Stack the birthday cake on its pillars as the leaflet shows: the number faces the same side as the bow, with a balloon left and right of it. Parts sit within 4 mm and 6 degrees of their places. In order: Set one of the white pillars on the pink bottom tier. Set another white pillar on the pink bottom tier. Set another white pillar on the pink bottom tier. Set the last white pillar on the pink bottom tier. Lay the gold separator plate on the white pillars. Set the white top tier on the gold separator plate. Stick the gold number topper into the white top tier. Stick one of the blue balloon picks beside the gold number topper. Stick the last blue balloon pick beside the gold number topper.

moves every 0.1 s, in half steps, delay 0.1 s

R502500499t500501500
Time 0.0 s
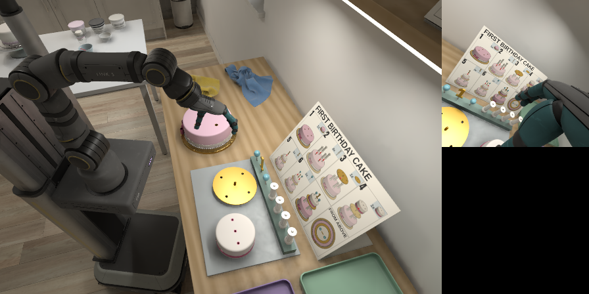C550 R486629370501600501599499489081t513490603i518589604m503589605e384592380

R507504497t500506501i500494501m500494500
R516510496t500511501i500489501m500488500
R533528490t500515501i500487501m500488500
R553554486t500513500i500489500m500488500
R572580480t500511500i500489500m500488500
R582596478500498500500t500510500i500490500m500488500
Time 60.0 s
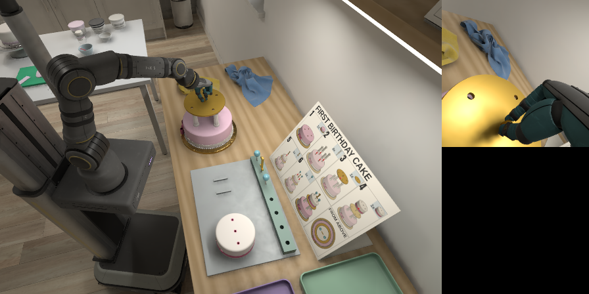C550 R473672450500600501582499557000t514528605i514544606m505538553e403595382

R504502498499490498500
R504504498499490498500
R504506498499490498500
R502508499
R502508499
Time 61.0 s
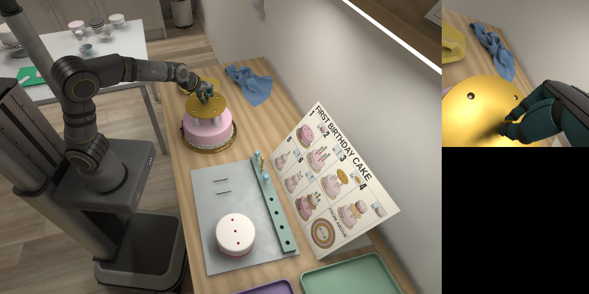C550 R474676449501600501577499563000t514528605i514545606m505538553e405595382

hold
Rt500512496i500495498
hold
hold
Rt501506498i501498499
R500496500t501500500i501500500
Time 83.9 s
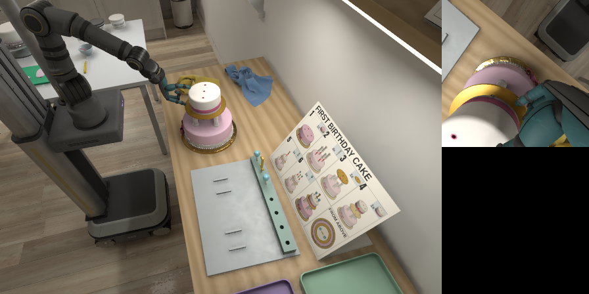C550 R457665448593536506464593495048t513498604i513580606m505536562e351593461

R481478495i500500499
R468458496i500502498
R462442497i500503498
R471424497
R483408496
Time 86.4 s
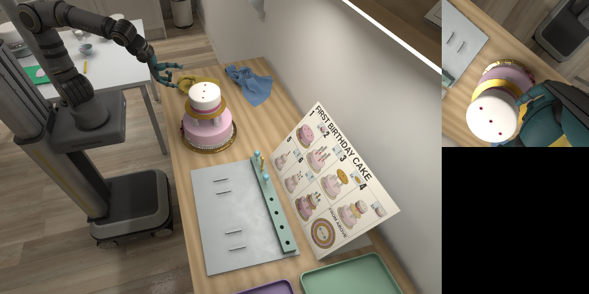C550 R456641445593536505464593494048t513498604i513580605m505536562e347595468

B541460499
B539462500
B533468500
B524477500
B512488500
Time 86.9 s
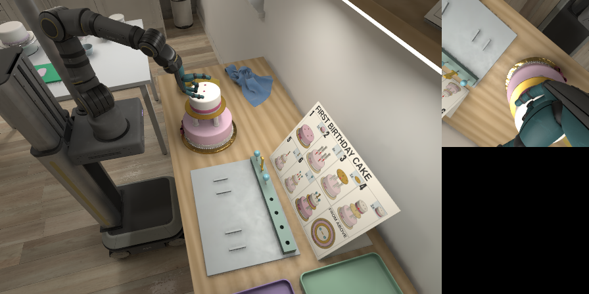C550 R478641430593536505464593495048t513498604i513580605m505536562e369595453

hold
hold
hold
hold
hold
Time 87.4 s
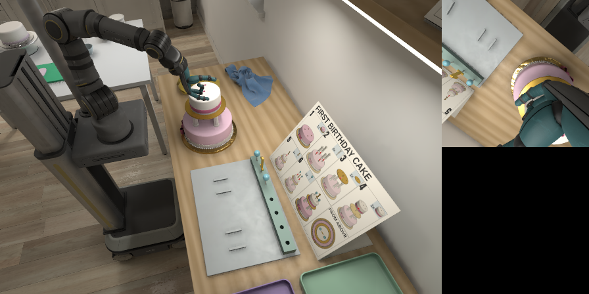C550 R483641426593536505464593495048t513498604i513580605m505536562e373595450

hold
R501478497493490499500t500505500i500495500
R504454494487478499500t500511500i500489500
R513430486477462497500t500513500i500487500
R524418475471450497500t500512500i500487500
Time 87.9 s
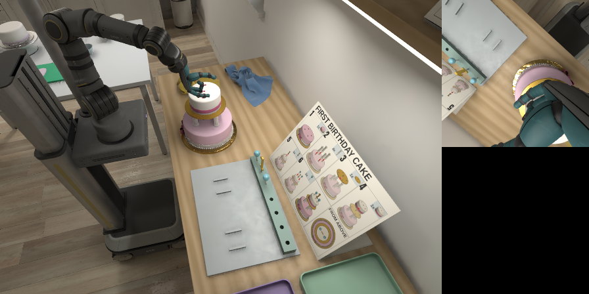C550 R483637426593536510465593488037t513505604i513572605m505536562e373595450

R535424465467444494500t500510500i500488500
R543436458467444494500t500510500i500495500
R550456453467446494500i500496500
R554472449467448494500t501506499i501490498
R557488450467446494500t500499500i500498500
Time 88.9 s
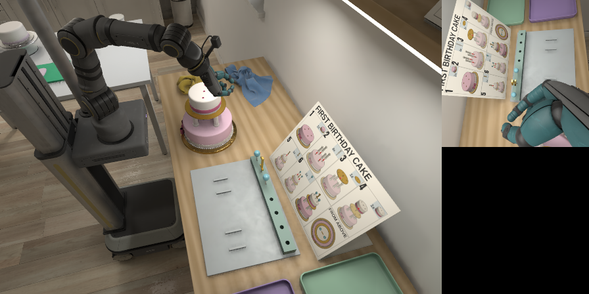C550 R501626411565549558508572431002t513528603i514549603m505536562e392594429

R551552467457434490500t500494501
R547558472457434490500
R542562476457434490500
R538564477457432490500
R534564479457432490500e540534455
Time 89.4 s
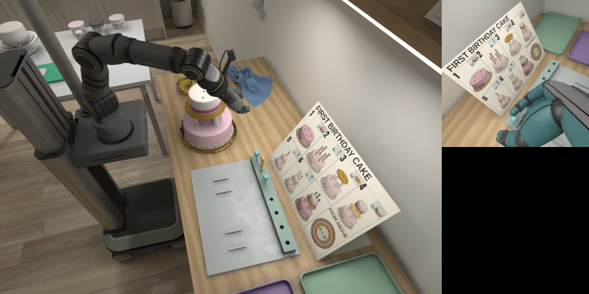C550 R509637405540564565544549425015t513520604i513559605m505536562e404599418

R533566480457434490500e536536457
R532568482457434490500
R530570483457434490500
R531572485456434488500
R531574485456434488500
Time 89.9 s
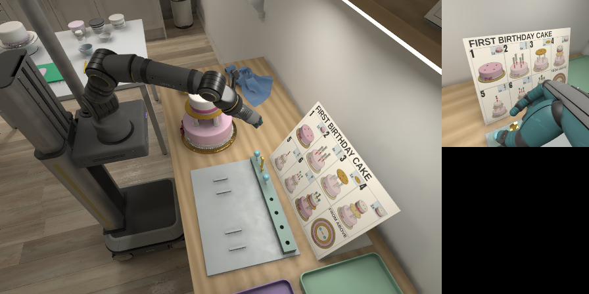C550 R514654400511584553582522448015t513520604i513559605m505536562e412607409

R530578483454434489500
R529578481454434489500
R528584479456434488500
R530586479456436488500
R528586479461442490500
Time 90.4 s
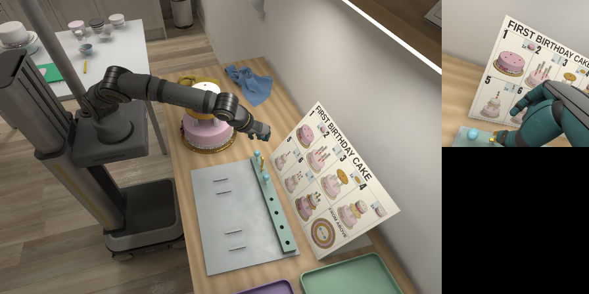C550 R519672394499597525599504489015t513520604i513559605m505536562e419617403

R525580481466450491500
R518566486474462494500
R511552491481474495500
R507530495490486496500
R502514499495494498500
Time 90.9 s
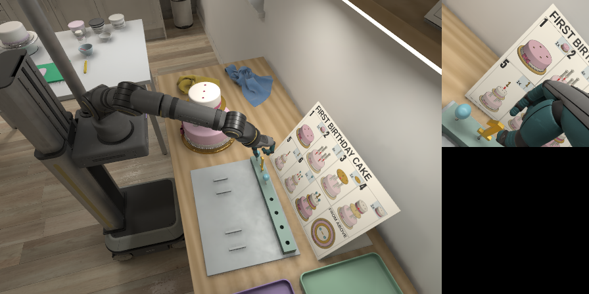C550 R524686390499600504598500519015t513520604i513559605m505536562e425627399

hold
R500500500
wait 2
Rt500499500i500501500
Rt500493502i501509502m499501510
Rt500482501i503520501m499511528
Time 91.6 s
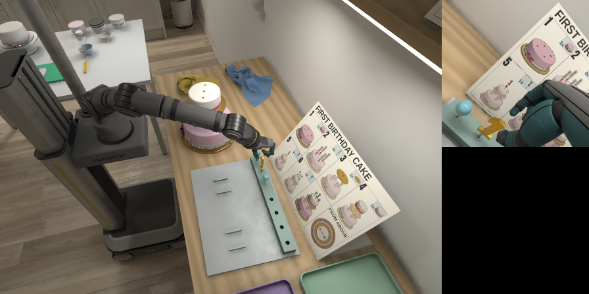C550 R524688389500600502598500521015t513520604i513559605m505536562e425627399

Rt500475500i503522500m499537540
Rt500477497i504518498m500549531
Ri505512497m501538514
Rm501522501
Ri502504499m501510499
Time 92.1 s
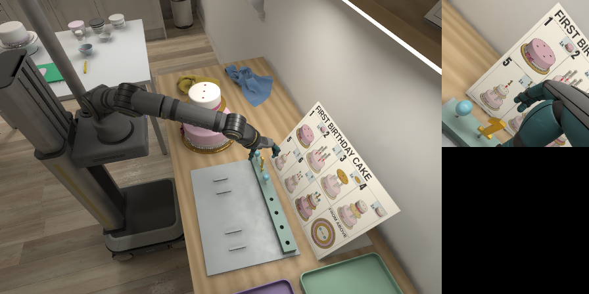C550 R524688389500600502598500521078t513492604i518585605m504580606e425627399

hold
Rm500502500
hold
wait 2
R501514502t500508501i500497501m500496500
R503530501t500514501i500492501m500491500
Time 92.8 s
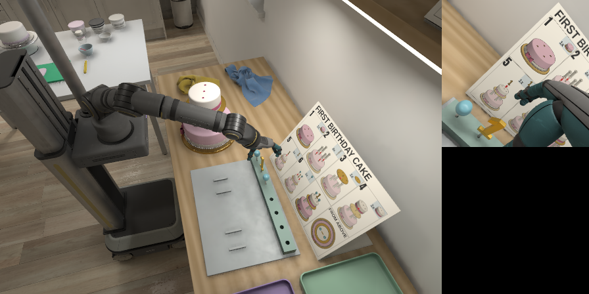C550 R524688389500600502598500521081t513490603i520589604m505590605e425627399

R503548501t500517501i500489501m500487500
R503554501t500514500i500488500m500487500
R501556502t500513500i500489499m500487500
R501556502t500513500i500489500m500488500
R501548502t500507500i500488500m500488500
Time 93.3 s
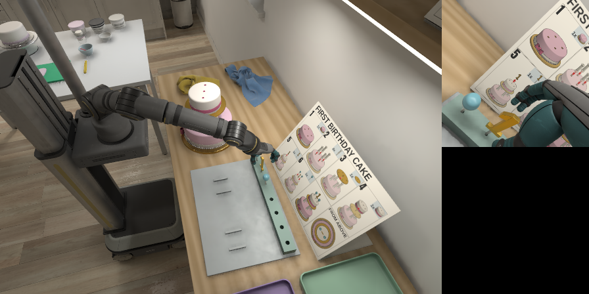C550 R524697389500600502598500521051t513510604i520574605m505573605e427631398

R501536502i500488500m500490500
R500522500t500502500i500495500m500495500
Rt500502500i500496500m500496500
Rt500503500
Rt501507499i500495499m500496499
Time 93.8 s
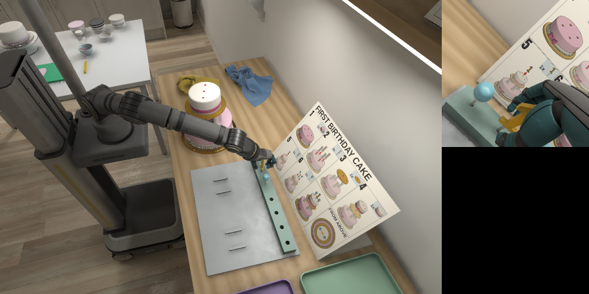C550 R524704390500600502598500521030t513518604i520561605m505560605e428634397

Rt500501500i500499500m501500500
Rt500506499i500496499m500497499
Rt499498501i500501501m500501501
hold
R500498500
Rt500499500m500501500
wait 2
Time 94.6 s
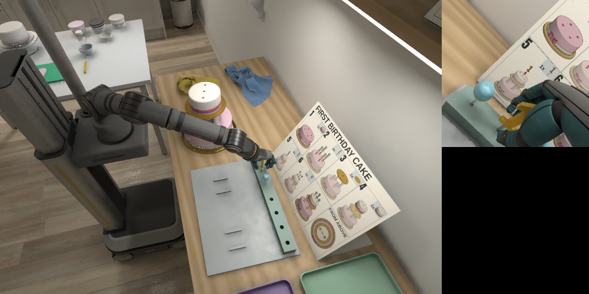C550 R524704390500600502598500521025t512520605i520559606m505558605e428634397

R499500503t500506500i500493500m500495500
R498502501t500505500
Rt500505500i500493499m500495500
Rt500505500i500493499m500495500
Ri500494500m500495500
Rt500505500i500495500m500495500
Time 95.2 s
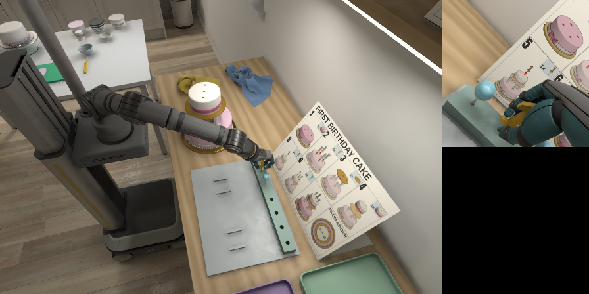C550 R524705390500600502598500521011t513527605i520549605m505552605e428634397

Rt500505500i500495500m500495500
Rt500505500i500495500m500495500
Rt500500499i500499500
R501498502t500505498i499498498m500498498
R501484502t501510497i498496498m500497498
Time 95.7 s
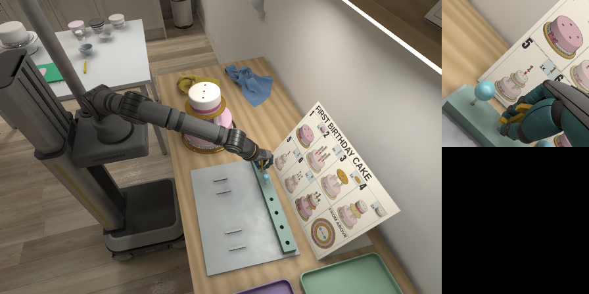C550 R524705390500600502598500521004t513529605i520544606m505546606e428634397

R499464503t501514495i499495497m500497497
R499448503t502512496i499495498
R497436503i499493498m499495498
R489424511
R477410518502502499500i498493497e466442506
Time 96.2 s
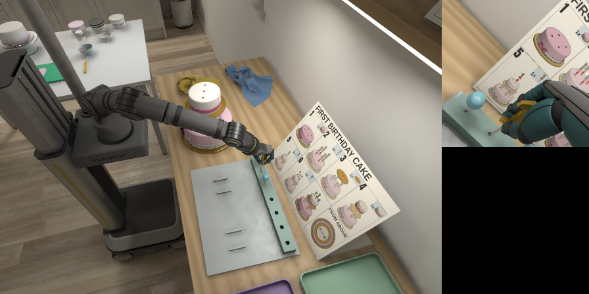C550 R524696390500600502598500521002t513532604i521545606m505547605e427630398

R458402533502506499500e446422512
R441400546502508499500
R432400559502510499500
R427402568501510502500
R431402573501512502500
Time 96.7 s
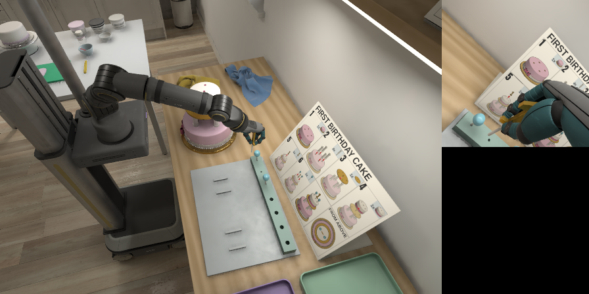C550 R514676399502600502599498516001t513532604i521545605m505547605e415614402

R434402576503512503500
R438402580503514501500
R440404584503512501500
R437410587503512501500
R435418593503512503500
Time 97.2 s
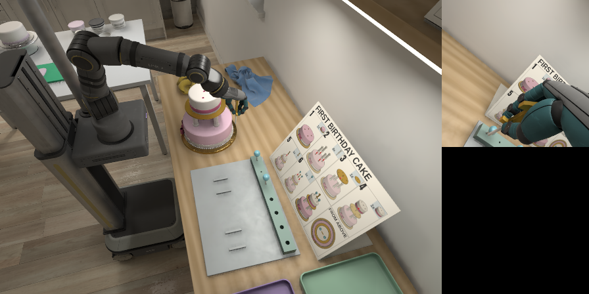C550 R500655416502600503600498507001t513532604i521545605m505547605e400598418

R430430597503514503500
R425444601503512501500
R420464603503512501500
R415482601503510501500
R421500590503508501500
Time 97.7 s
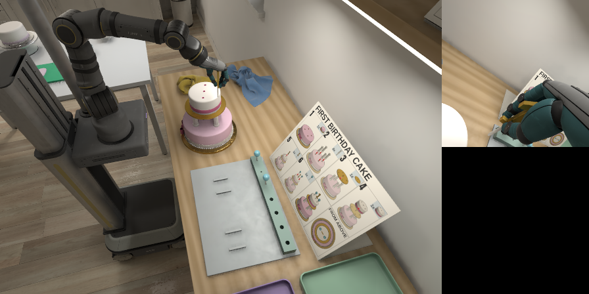C550 R485643437502600505600498498001t513532604i521545605m505547605e384593441

R430512575503506501500e430524580
R448520552503504501500
R466522532
R483516516
hold
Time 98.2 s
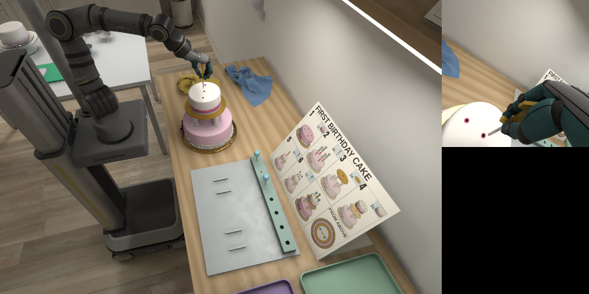C550 R473646450502600506600498494001t513532604i521545605m505547605e371597457

R500502500
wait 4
R504500498
hold
hold
hold
R501500497500502500500
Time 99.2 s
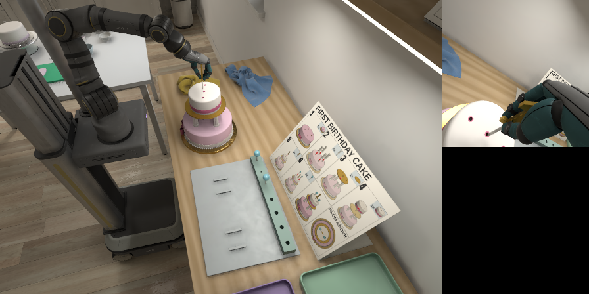C550 R473646451502600506600499494001t513532604i521545605m505547605e370597458

R501502497499506498500
R502504499498510496500
R502504499498512494500
R502506499497512493500
R502506499497510493500
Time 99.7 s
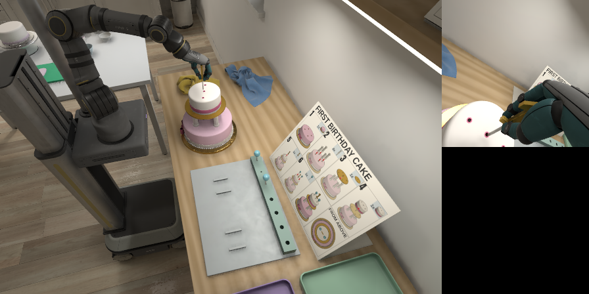C550 R473647451504600505599496489001t513532604i521545605m505547605e369598460

R502508499498510494500
R502510499
R502512499
R502514499
R501514497
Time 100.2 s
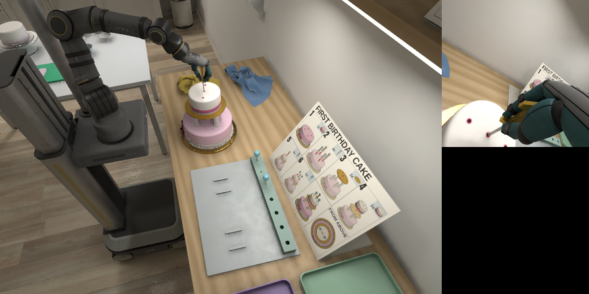C550 R473649451507600503598493483001t513532604i521545605m505547605e368600463

R501514497
R501514497
R502514499
R502512499
R501512502t501510497i498492497
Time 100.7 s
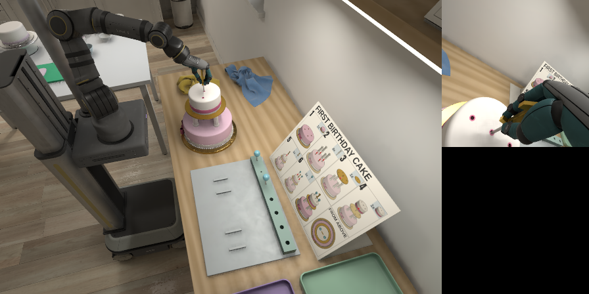C550 R473652451507600503598493483001t513532604i521545605m505547605e368600462

R501512502497500499500
R501514502496500500500
R503514501494500500500
R503514501494500500500
R503512503494500500500
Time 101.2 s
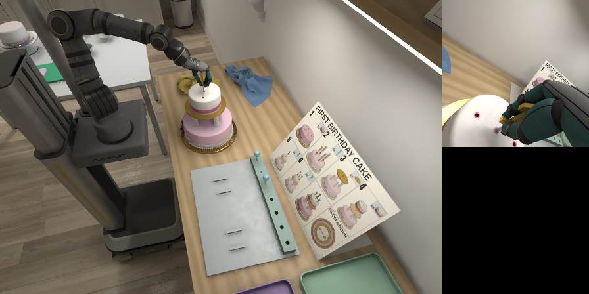C550 R473655451507600501598493484002t512531605i521543605m505546605e368600463

R501508502
hold
hold
hold
R502500499500504500500
R502500499500506500500t503512496
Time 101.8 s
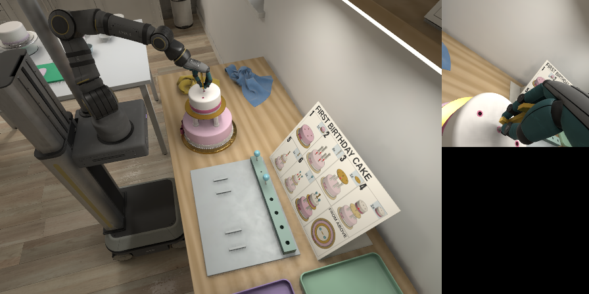C550 R473656452507600498598493484002t512531605i521543605m505546605e368600464

R502500499500508500500
R504500498500508500500
hold
R502500499500504500500
hold
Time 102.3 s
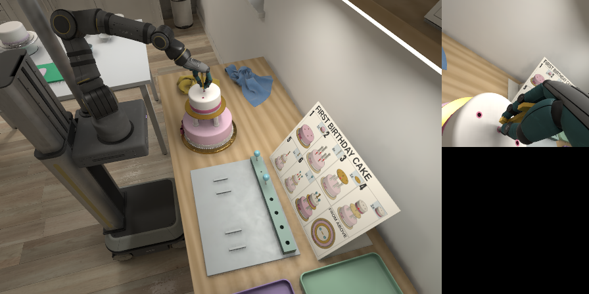C550 R473656452507600498597492479001t512531604i521543605m505546605e369601466

hold
hold
Rt501506499i499497499m500497499
Rt500499500i500499500m500499500
Ri500501500m500501500
Rt500499500i500502500m500502500
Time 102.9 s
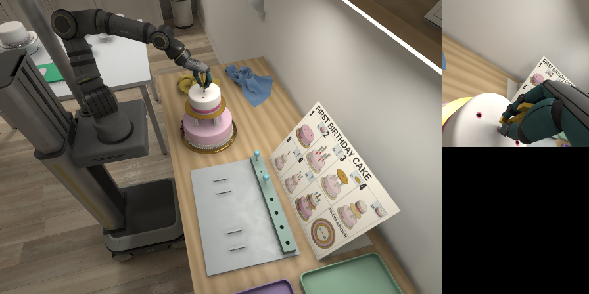C550 R473656452507600498597492478003t512530605i521544606m505547606e368602467

Rt500499500i500503500m500503500
Rt500497500i500503500m500503500
Rt501492500i500510500m500508500
Rt501487500i500515500m500513500
Rt501488500i500516500m500513500
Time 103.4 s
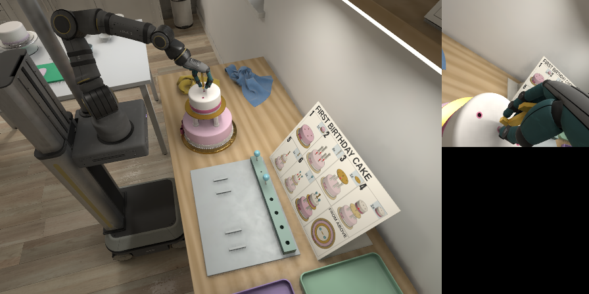C550 R473656452507600498597492478012t512526605i521549605m505551606e368602467

Ri499510500
hold
hold
Ri500501500
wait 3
R501490497
